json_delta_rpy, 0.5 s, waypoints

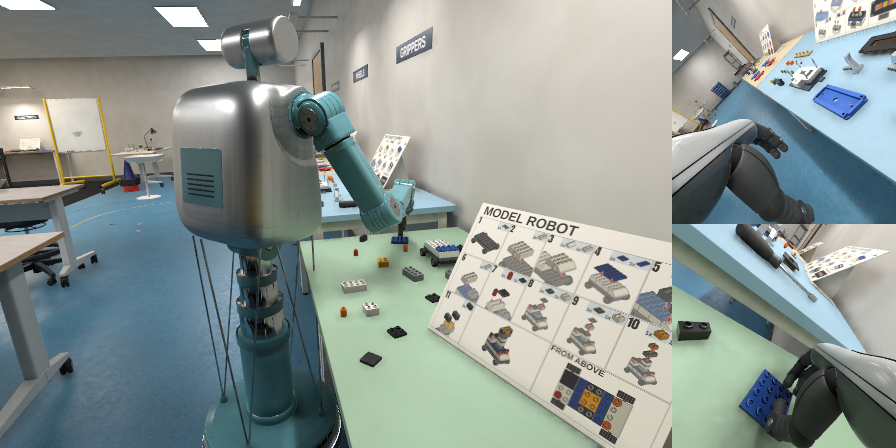R 511 -224 23, 0 -1 -100, 90 44 0, 10, tips 17 29 106, 18 64 107, 7 44 74. L 410 350 209, 0 1 -100, -78 -63 -1, 75, tips 15 -2 124, 23 -92 125, 6 -92 125. Base. Camera -719 -876 458, 76 59 -27, 60 -80 -4

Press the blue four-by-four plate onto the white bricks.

{"right": {"position": {"x": -0.1, "y": 0.4, "z": -10.4}, "rotation": {"roll": 0.1, "pitch": -0.1, "yaw": 0.0}, "thumb": {"thumb_x": 0.0, "thumb_y": -0.1, "thumb_z": -0.4}}, "left": {"position": {"x": -0.3, "y": -0.1, "z": 0.0}, "thumb": {"thumb_x": -0.1, "thumb_y": -0.2, "thumb_z": 0.0}, "index": {"index_x": 0.0, "index_y": 0.2, "index_z": 0.0}, "middle": {"middle_x": 0.0, "middle_y": -0.7, "middle_z": -0.5}}}
